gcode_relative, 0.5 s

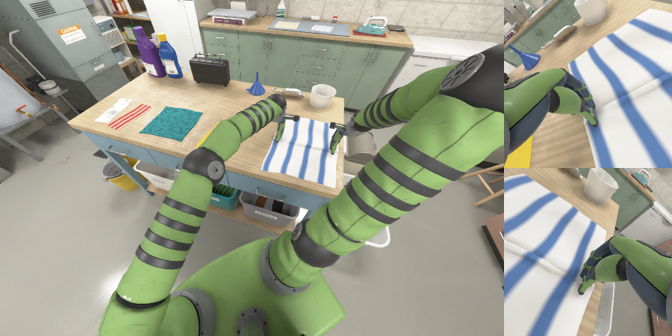R 359 -634 16, -7 7 -100, 71 -70 -9, 15, tips 15 25 146, 23 54 144, 6 54 144. L 547 -441 16, -8 5 -100, -71 70 10, 16, tips 15 -24 147, 23 -56 143, 6 -55 143. Camera 38 -36 608, 54 -27 -80, -45 -89 0

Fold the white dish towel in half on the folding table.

T1 G91 G1 X-3.8 Y4.9 Z-0.1 A0.8 B1.1 C0.0 S0.0
T1 M100 (thumb) 0.3 6.8 -1.2
T1 M100 (index) 0.0 -8.9 -0.7
T1 M100 (middle) 0.0 -7.8 0.1
T2 G91 G1 X-4.5 Y5.2 Z-0.2 A1.2 B0.8 C0.0 S0.0
T2 M100 (thumb) 0.2 -6.2 -1.3
T2 M100 (index) -0.1 6.6 0.3
T2 M100 (middle) 0.0 6.6 0.2
